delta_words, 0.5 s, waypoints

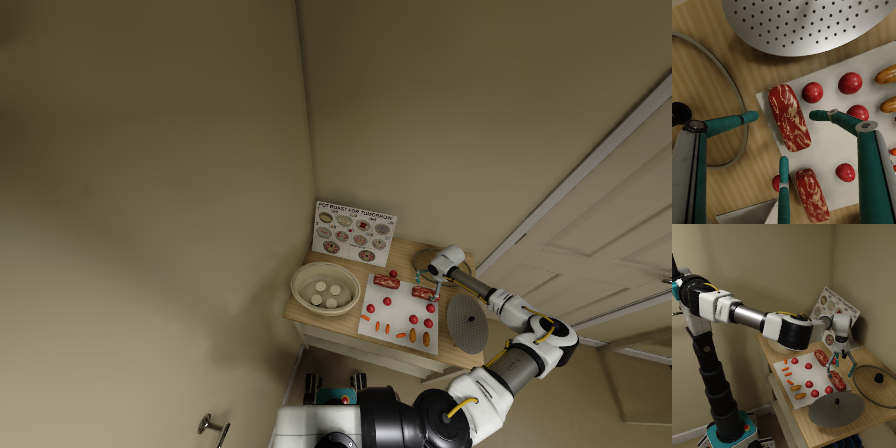R 440 1109 468, 1 100 0, -91 0 -42, 88, tips 0 -50 200, 44 25 200, -44 25 199. Base. Camera 1195, 0 79 61, 100 1 0

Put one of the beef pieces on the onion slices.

R right 2 down 47 away 1 cw 10 open 1t500500500i500500500m500500500 B500500500
